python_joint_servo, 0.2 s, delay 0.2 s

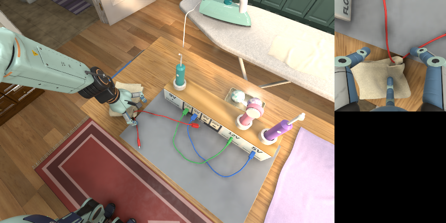R joints -9 49 100 -45 18 -108, 564 36 35, 26 -17 -95, -89 34 -31, 101, tips 0 -58 146, 49 29 147, -53 30 147. Torso joints 322. Base. Camera 364 -270 661, 37 25 -89, 51 -86 -3
arm.servo_j([-0.153, 0.857, 1.753, -0.787, 0.315, -1.879])
arm.gripper.move(0.101)
arm.move_thumb(0.000, -0.058, 0.146)
arm.move_index(0.049, 0.029, 0.147)
arm.move_middle(-0.053, 0.030, 0.147)
torso.move(0.322)
base.move(0.000, 0.000, 0.000)

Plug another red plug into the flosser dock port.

arm.servo_j([-0.156, 0.870, 1.742, -0.795, 0.311, -1.877])
arm.gripper.move(0.129)
arm.move_thumb(0.000, -0.060, 0.146)
arm.move_index(0.069, 0.042, 0.143)
arm.move_middle(-0.065, 0.039, 0.145)
